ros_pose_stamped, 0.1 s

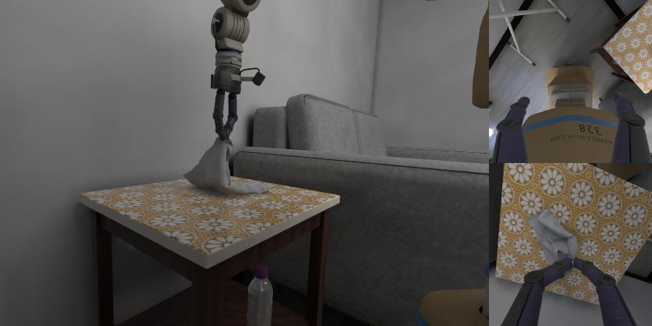R 376 -523 648, 2 -2 -100, 47 89 -1, 0, tips 0 -4 146, 0 9 148. L 284 -10 919, 0 0 -100, 0 -100 0, 126, tips 0 75 146, 0 -74 147. Camera 386 98 650, -9 -99 -11, -100 9 3
right_pose: {position: {x: 0.3761, y: -0.5232, z: 0.6485}, orientation: {x: 0.240, y: 0.971, z: -0.007, w: 0.014}}
right_gripper: {position: 0.0000}
right_thumb: {thumb_x: 0.0000, thumb_y: -0.0044, thumb_z: 0.1456}
right_index: {index_x: 0.0000, index_y: 0.0090, index_z: 0.1484}
left_pose: {position: {x: 0.2838, y: -0.0098, z: 0.9187}, orientation: {x: -1.000, y: 0.000, z: 0.002, w: 0.000}}
left_gripper: {position: 0.1261}
left_thumb: {thumb_x: 0.0000, thumb_y: 0.0746, thumb_z: 0.1460}
left_index: {index_x: 0.0000, index_y: -0.0740, index_z: 0.1465}

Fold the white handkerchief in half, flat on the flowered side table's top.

right_pose: {position: {x: 0.3694, y: -0.5199, z: 0.6476}, orientation: {x: 0.266, y: 0.964, z: -0.008, w: 0.014}}
right_thumb: {thumb_x: 0.0000, thumb_y: 0.0108, thumb_z: 0.1379}
right_index: {index_x: 0.0000, index_y: -0.0190, index_z: 0.1329}
left_pose: {position: {x: 0.2841, y: -0.0099, z: 0.9187}, orientation: {x: -1.000, y: 0.000, z: 0.002, w: 0.000}}
